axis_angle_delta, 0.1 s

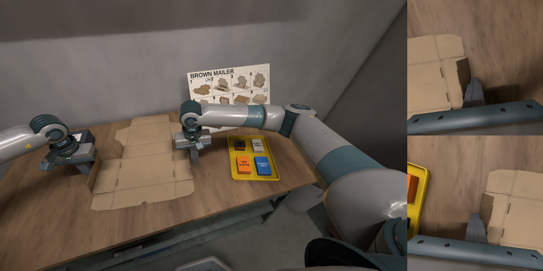R 538 -80 876, 0 -1 -100, 7 100 -1, 0. L 565 331 878, 0 1 -100, 7 100 1, 0. Base. Head -14 46. Camera 135 -18 1460, 67 -17 -72, -24 -97 0

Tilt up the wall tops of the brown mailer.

right position: 0.0 1.2 2.8; rotation: 0.96 -0.28 -0.01 0.6
left position: 0.0 -1.1 2.7; rotation: -0.98 -0.07 -0.20 0.4
base: 0.0 0.0 0.0
head: -0.1 -0.1
